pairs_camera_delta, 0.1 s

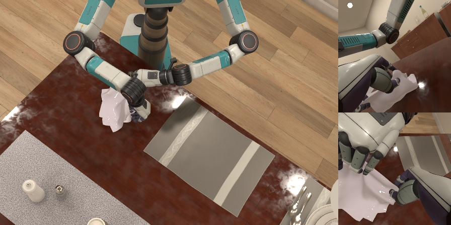R -151 -5 1588, -57 33 75, 82 24 52, 0, tips 18 47 120, 21 62 122, 4 53 123, -13 54 120, -28 56 107. L -145 -126 1642, -57 33 75, 82 24 52, 7, tips 17 -44 120, 21 -80 124, 4 -52 125, -13 -61 120, -28 -62 108. Camera 1557, 12 -40 -91

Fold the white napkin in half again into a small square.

R: position x=+11 y=+9 z=+23 rotation rx=+0.1 ry=-2.9 rz=+1.3 thumb thumb_x=-2 thumb_y=+5 thumb_z=-3 index index_x=+0 index_y=-3 index_z=+0 middle middle_x=+0 middle_y=-2 middle_z=-1 ring ring_x=+0 ring_y=+1 ring_z=+0 little little_x=+0 little_y=+0 little_z=+0 | L: position x=+11 y=+11 z=+23 rotation rx=+0.1 ry=-2.9 rz=+1.3 grip=-7 thumb thumb_x=-1 thumb_y=-6 thumb_z=-3 index index_x=+0 index_y=+0 index_z=+0 middle middle_x=+1 middle_y=+8 middle_z=-4 ring ring_x=+0 ring_y=+0 ring_z=+0 little little_x=+0 little_y=+0 little_z=+0
